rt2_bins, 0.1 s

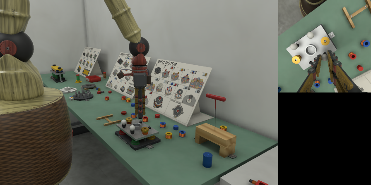R 482 -115 99, 0 0 -100, 39 92 0, 19. Base. Camera 98 -934 449, 40 87 -28, 91 -42 -1

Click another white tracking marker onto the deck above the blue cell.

0 128 128 125 128 128 128 254 128 128 128
